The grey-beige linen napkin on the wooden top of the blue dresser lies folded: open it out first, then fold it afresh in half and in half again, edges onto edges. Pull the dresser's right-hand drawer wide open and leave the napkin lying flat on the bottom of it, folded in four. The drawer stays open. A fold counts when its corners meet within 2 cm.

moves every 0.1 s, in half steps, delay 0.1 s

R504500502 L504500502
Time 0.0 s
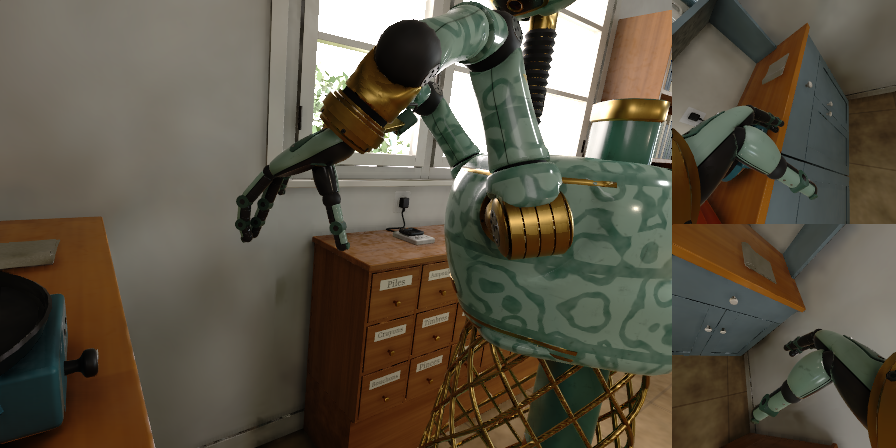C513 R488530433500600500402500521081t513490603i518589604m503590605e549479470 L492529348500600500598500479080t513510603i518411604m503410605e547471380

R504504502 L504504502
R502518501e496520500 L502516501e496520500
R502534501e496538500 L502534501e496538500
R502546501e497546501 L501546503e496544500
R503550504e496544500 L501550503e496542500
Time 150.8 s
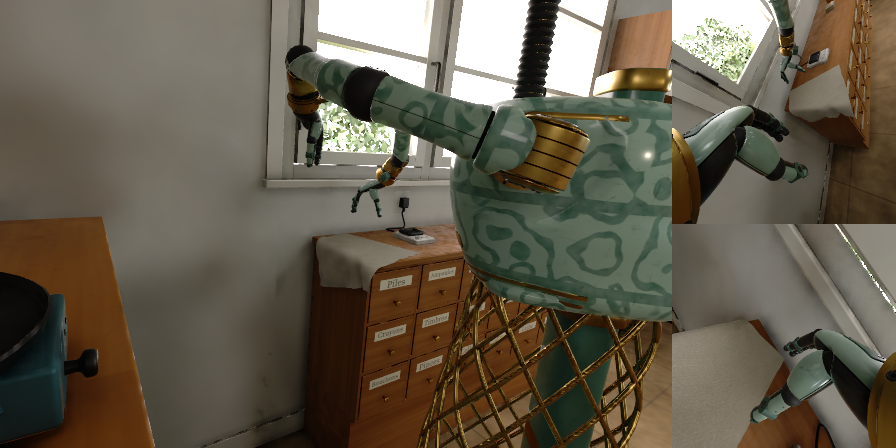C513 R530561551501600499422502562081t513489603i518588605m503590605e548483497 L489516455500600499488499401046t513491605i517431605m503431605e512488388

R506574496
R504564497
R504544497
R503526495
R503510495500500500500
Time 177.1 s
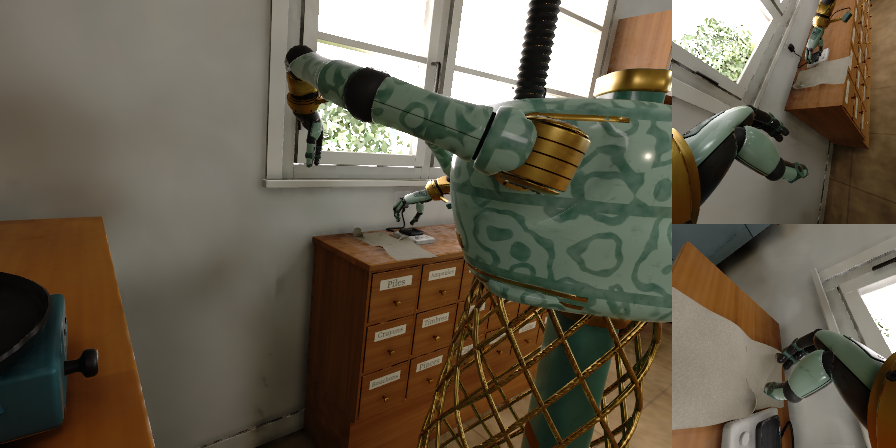C513 R560562545485593535402481509031t513518604i518561605m504561605e561487507 L489516455500600499488499401046t513491605i517431605m503431605e512488388

hold
R505506503499506511500t500498500i500502501m500502500
R506510507498512523500
R506512507496514527500i500501500
R508512506497516525500
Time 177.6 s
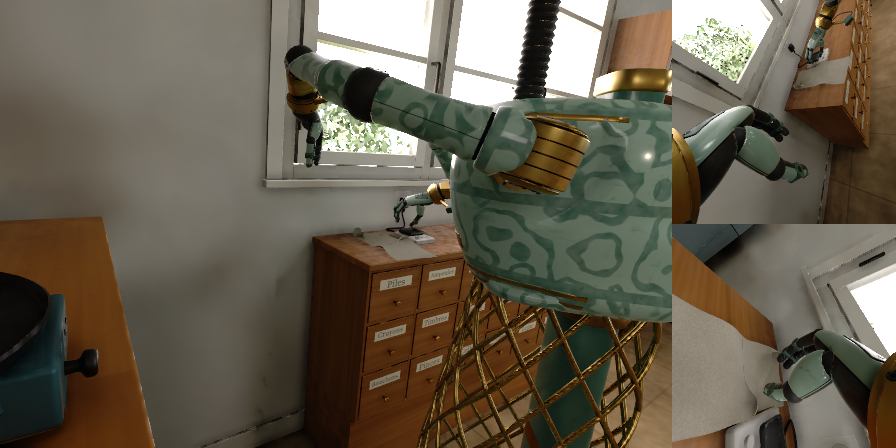C513 R560564546477591535406470515034t513516604i518563606m504562605e565489509 L489516455500600499488500401046t513491605i517431605m503431605e512488388

R506512507499516526500
R506512507499514526500
R506512507496514527500
R506512507496514527500
R506512507497514525500
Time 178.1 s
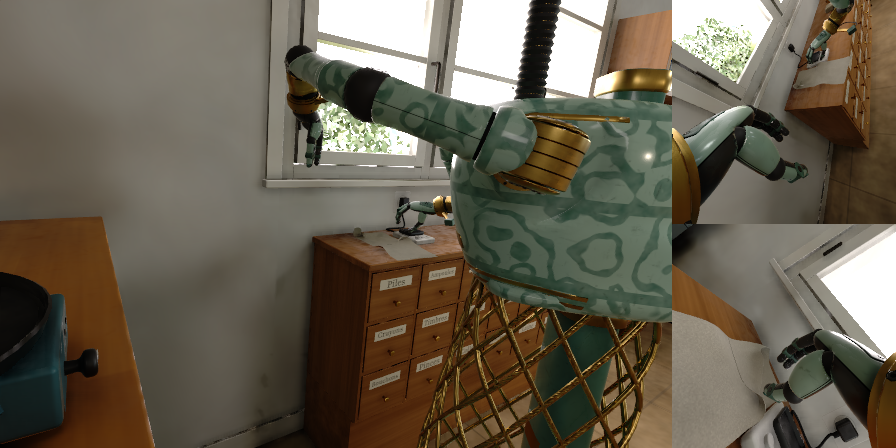C513 R560568549460584537419448529034t513516604i518562605m504563605e576496512 L489516454500600500488500401046t513491605i517431605m503431605e512488388

R506512505497514525500
R505510504497514525500
R504510506498514523500
R505510504498512519500
R504508502499510517500
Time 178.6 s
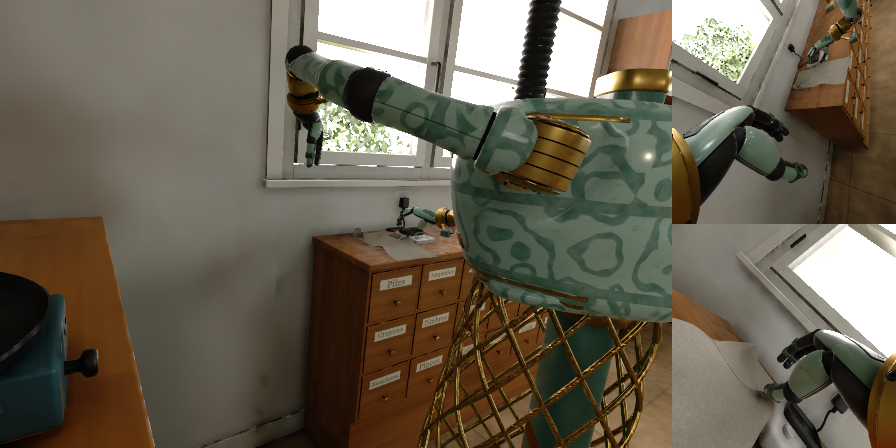C513 R561571552446574541438432540034t513516604i518562605m504563605e588504513 L489516454500600500488500401046t513491605i517431605m503431605e512488388

hold
hold
hold
R500506504500508500500
R498514510500516500500
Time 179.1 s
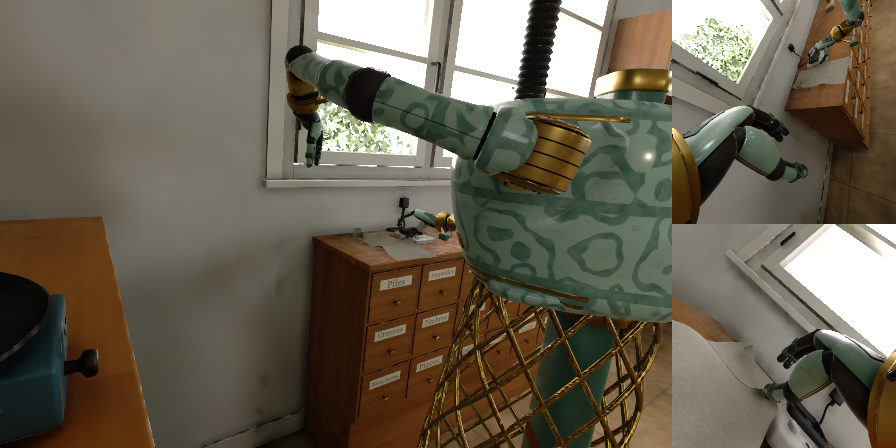C513 R561572553444571543444429543034t513516604i518562605m504563605e591507512 L489516454500600499488499401046t513491605i517431605m503431605e512488388

R496516509500518500500
R496516509498516499500
R491510514498510499500
R490504517500504500500
R488502516
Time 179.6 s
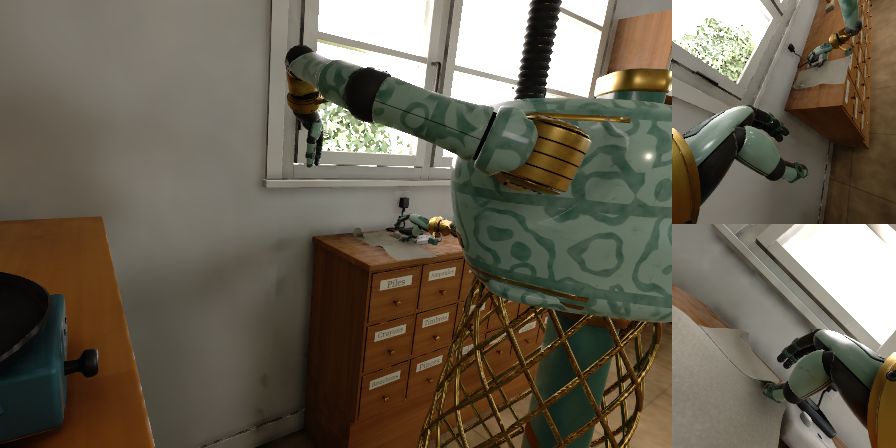C513 R559576557450571550450430551034t513516604i518562605m504563605e594510512 L489516454500600499488499401046t513491605i517431605m503431605e512488388

R487500514
R486498507500496500500
R483496499500494500500
R480494491500494500500
R482494487
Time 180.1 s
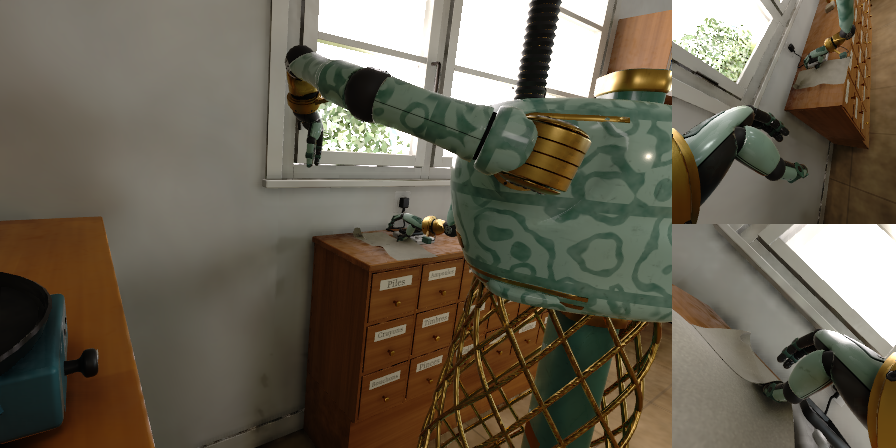C513 R555577560449571548449430549034t513516604i518562605m504563605e595512511 L489516455500600499488499401046t513491605i517431605m503431605e512488388

R490496489
R496496494
hold
hold
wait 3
R504496497
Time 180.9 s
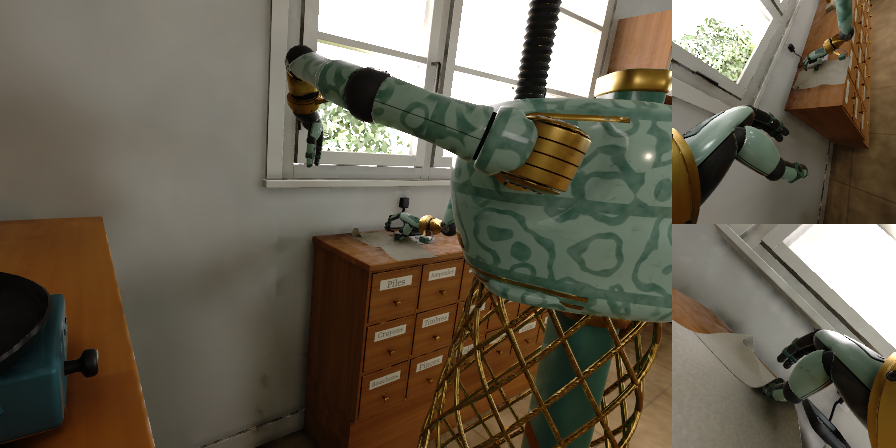C513 R552576558448571548448430549034t513516604i518562605m504563605e594511511 L489516455500600499488499401046t513491605i517431605m503431605e512488388

hold
hold
hold
R493494490502512501500
R485490484502524501500
R480492482502526501500
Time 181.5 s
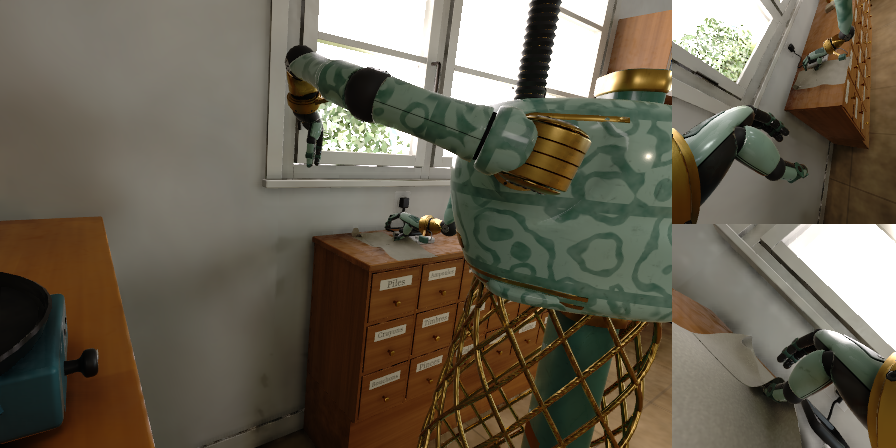C513 R552576558450571550450429550034t513516604i518562605m504563605e593510512 L489516455500600499488499401046t513491605i517431605m503431605e512488388

R480494482502524501500
R482494481500522500500
R482496481498520499500
R488496488
R498498495500502500500
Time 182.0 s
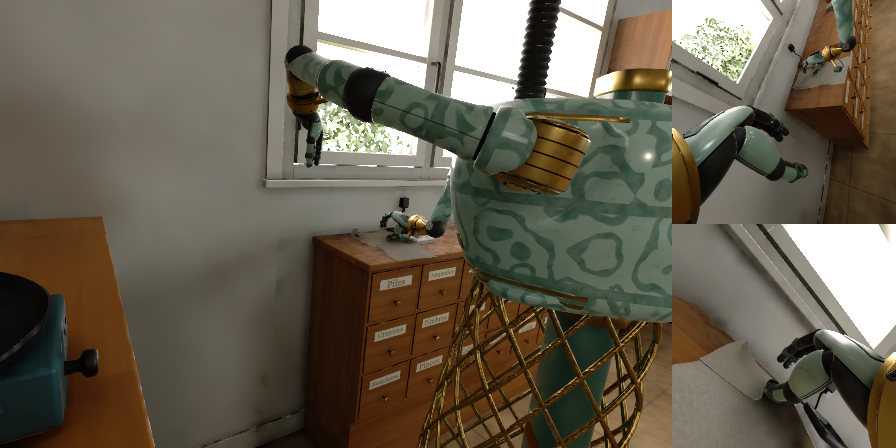C513 R546575554463571560463429560034t513516604i518562605m504563605e592510512 L489516454500600499488499401046t513491605i517431605m503431605e512488388

hold
hold
hold
R505500503
R507502508
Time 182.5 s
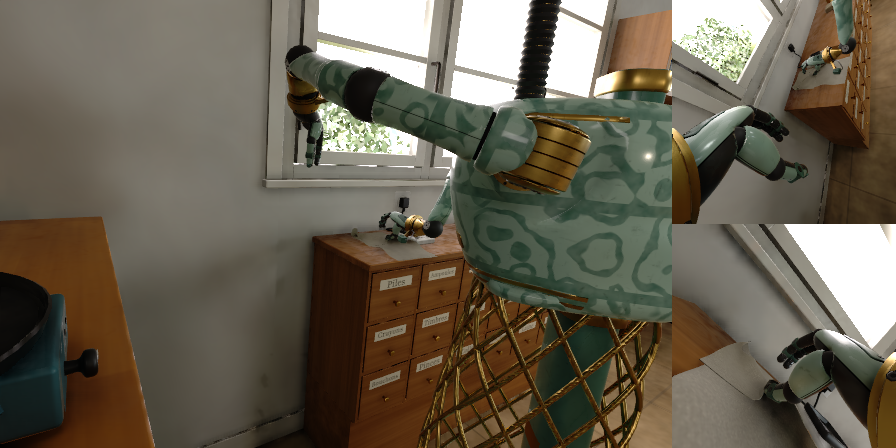C513 R546575554464571561464429561034t513516604i518562605m504563605e592511512 L489516455500600499488499401046t513491605i517431605m503431605e512488388

R504500511
R499498511
R499498506
hold
hold
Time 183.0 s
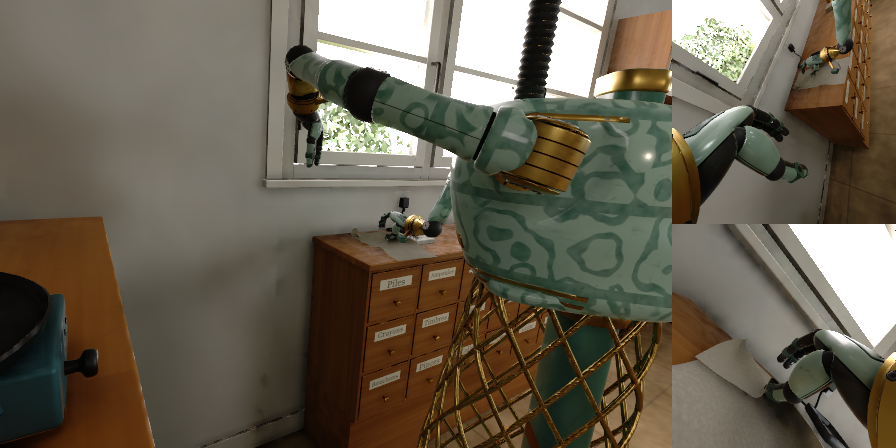C513 R546575557464571561464429561034t513516604i518562605m504563605e593511512 L489516455500600499488499401046t513491605i517431605m503431605e512488388

hold
R502498496t500505500i500496500m500495500
R503500495
R503502495t500505500i500496500m500495500
R503502495t500504500i500496500m500495500
R504500495t500504500i500496500m500495500
R504500495t500504500i500496500m500495500
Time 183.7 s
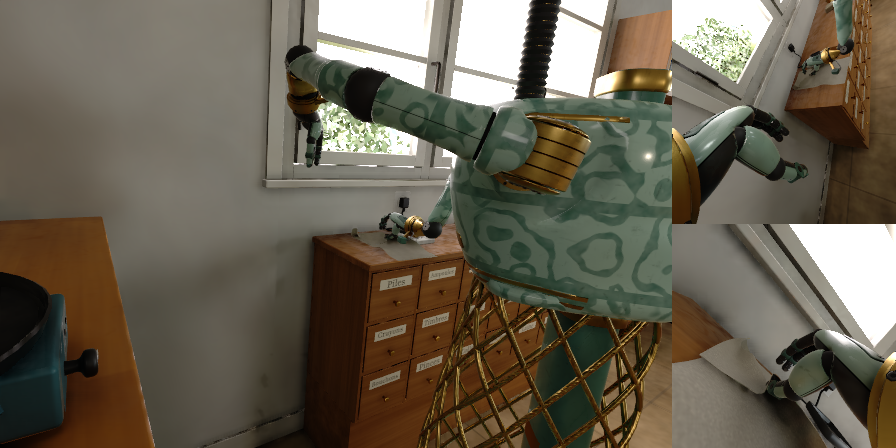C513 R546576556464571561464429561024t513521604i518558605m504557605e594512511 L489516454500600499488499401046t513491605i517431605m503431605e512488388

R503500495t500504500i500496500m500495500
R503500495t500504500i500496500m500495500
R503500493t500504500i500496500m500495500
R503500493t500504500i500496500m500494500
R504502495t500504500i500496500m500494500
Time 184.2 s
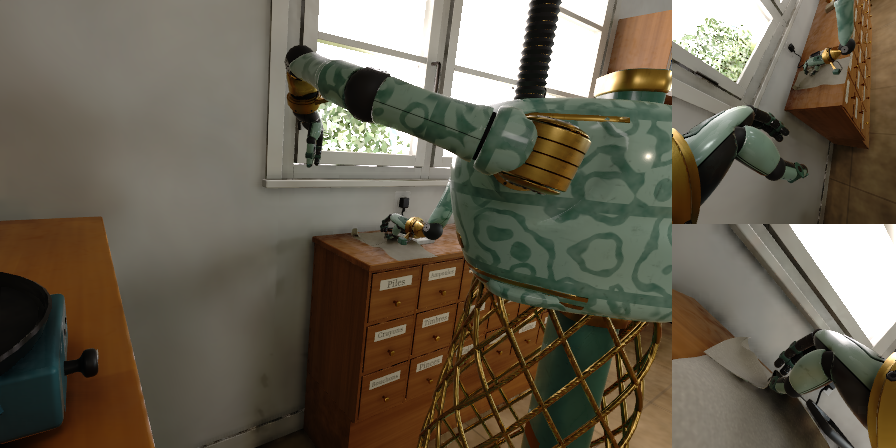C513 R547577555464571561464429561012t513526604i518552605m504550606e594513511 L489516454500600499488499401046t513491605i517431605m503431605e512488388

Rt500504500i500496500m500494500
Rt500505500i500495500m500494499
R502498496t500505500i500495500m500494499
Rt500505500i500495500m500495500
Rt500506500i500495500
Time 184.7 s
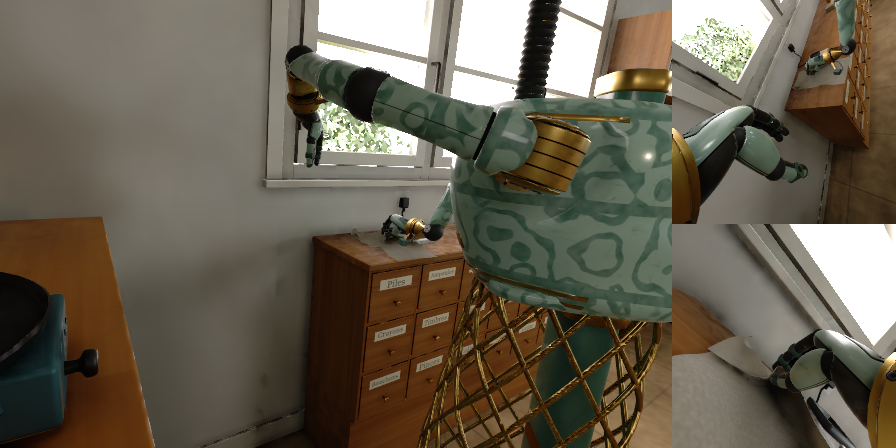C513 R547577555464571561463429561000t513532605i518546606m504542605e594514511 L489516454500600499488499401046t513491605i517431605m503431605e512488388

Rt500507499i500494499
Rt500503499i500494498
Rt500511497i499494498m500494497
Rt501518494i498490497m500492496
Rt502524491i498488495m501491495
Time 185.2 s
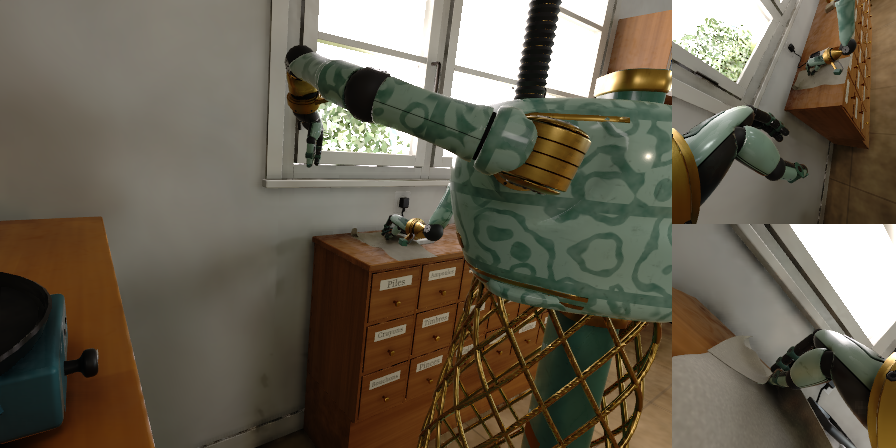C513 R547577555464571561464429561000t513531606i518543606m503541607e594514511 L489516454500600499488499401046t513491605i517431605m503431605e512488388

hold
hold
hold
hold
hold
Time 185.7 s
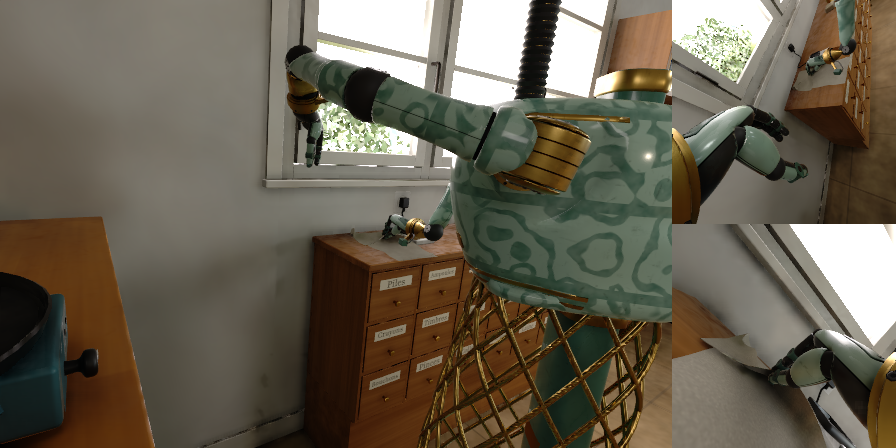C513 R547577555464571561464429561000t513531606i517542605m507541607e594514511 L489516454500600499488499401046t513491605i517431605m503431605e512488388

hold
R503496499493508510500
R503494499484514519500
R503492499481516522500
R504490502481516522500
R504492502481516522500
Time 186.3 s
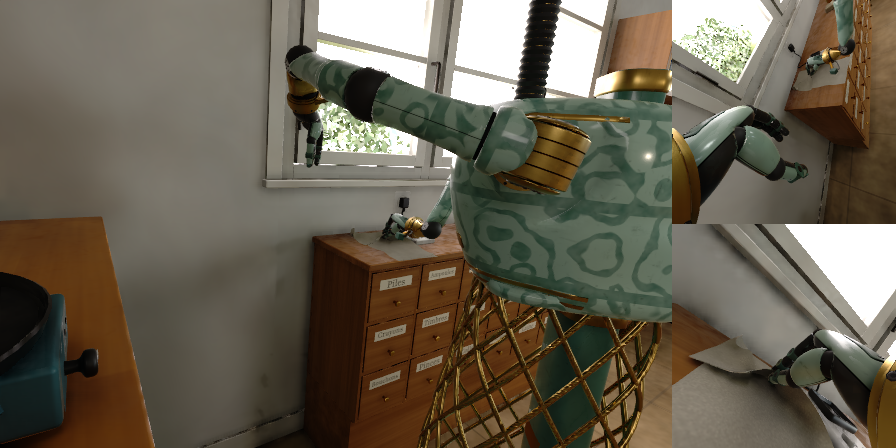C513 R547576555460572556480433572000t513531606i517542605m507541607e594512511 L489516454500600499488499401046t513491605i517431605m503431605e512488388

R504492502481516522500
R505490503483516523500
R505492503483516523500
R505492503482516520500
R505490503482516520500
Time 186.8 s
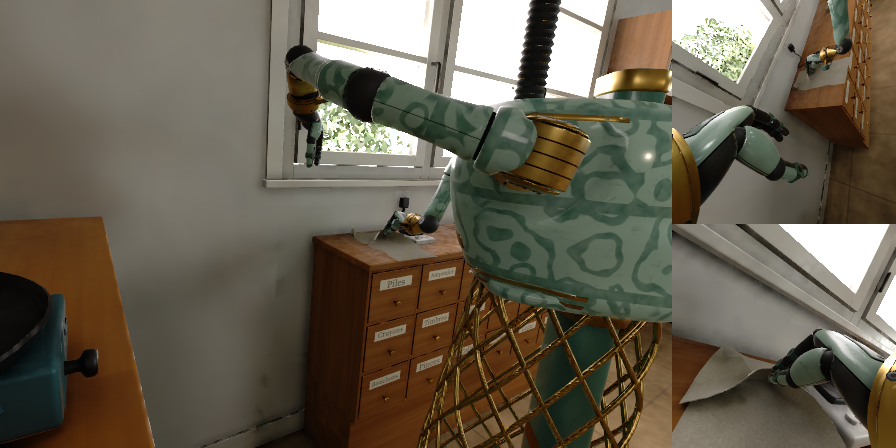C513 R547575556452572550505446584000t514531606i517542605m507541607e590508512 L489516455500600499488499401046t513491605i517431605m503431605e512488388

R507490503480516519500e489480504
R507490503478512518500
R507490503474506517500
R506488505472502513500
R507486508471500511500
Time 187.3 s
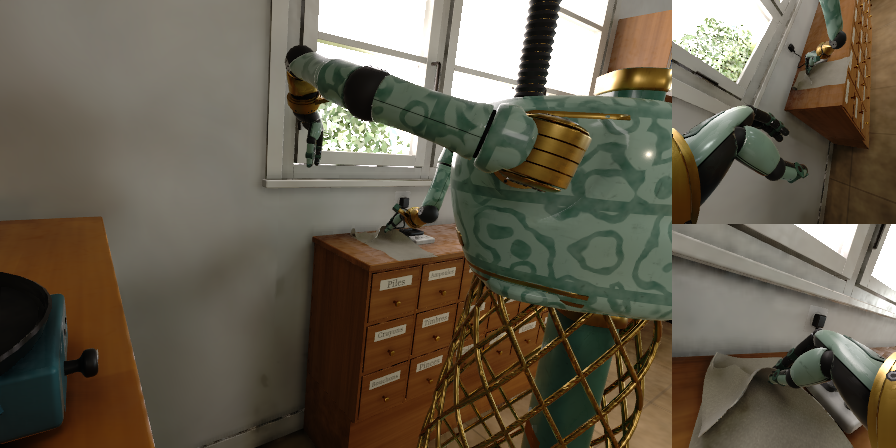C513 R548573558444573539522468592000t514531606i517542605m507541607e585500513 L489516455500600499488499401046t513491605i517431605m503431605e512488388

R511486510470498512500
R511488510470498512500
R511490510471500511500
R510492507469500510500
R508496506469500510500e505494498
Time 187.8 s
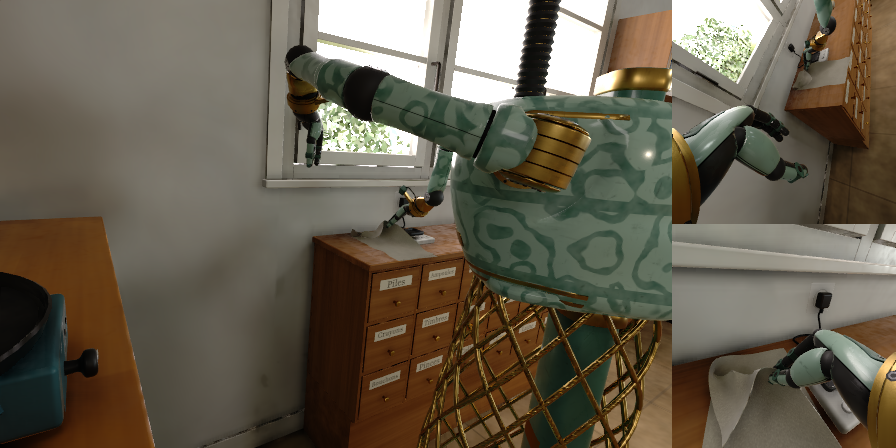C513 R550570560435575516523499597000t514531606i517542605m507541607e581489511 L489516455500600499488499401046t513491605i517431605m503431605e512488388

R508498506469500510500e507500499
R508498506468500507500e519508502
R508498506471500506500e525512503
R508500506472502507500e516516503
R508500506472502507500e497520505
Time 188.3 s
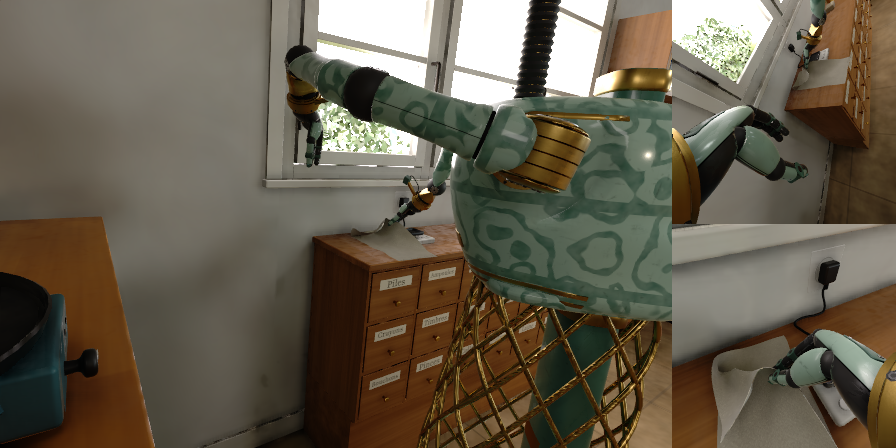C513 R552570562429571494521529593000t514531606i517542605m507541607e585488511 L489516455500600499488499401046t513491605i517431605m503431605e512488388

R507500503471500506500e479524508
R507504499471500504500e471526506
R506504496476500504500
R504500495485500504500
hold
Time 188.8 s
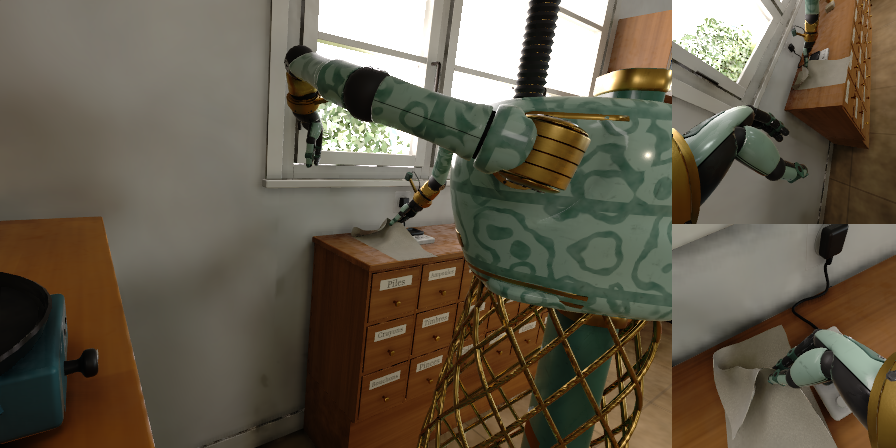C513 R553571564426564477519552583000t514531606i517542605m507541607e581494512 L489516455500600499488499401046t513491605i517431605m503431605e512488388

hold
R503498493
hold
hold
R506500492496514505500
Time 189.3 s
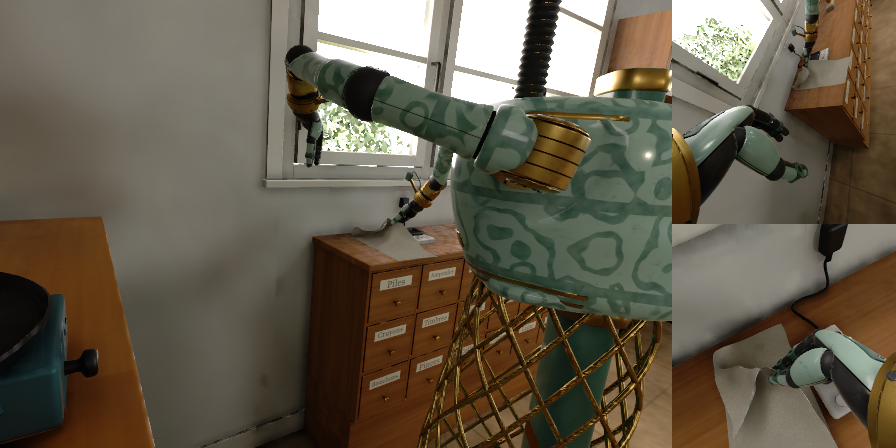C513 R553570563426563477519553583000t514531606i517542605m507541607e581495512 L489516454500600499488499401046t513491605i517431605m503431605e512488388

R511502492489526508500
R511504490489528508500
R510504489489528508500
R510504489489528508500
R510504489489528508500
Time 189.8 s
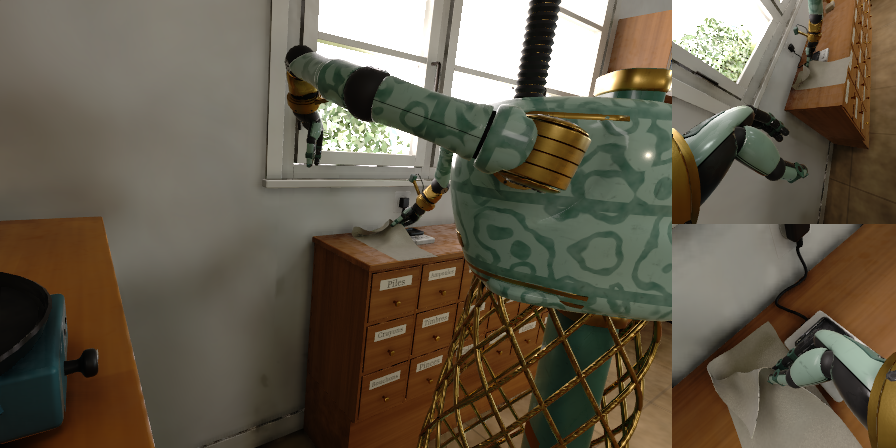C513 R555572563418556490533562571000t514531606i517542605m507541607e582493512 L489516455500600499488499401046t513491605i517431605m503431605e512488388

R510504489489528508500
R510504489489526508500
R507502490493516506500
hold
hold
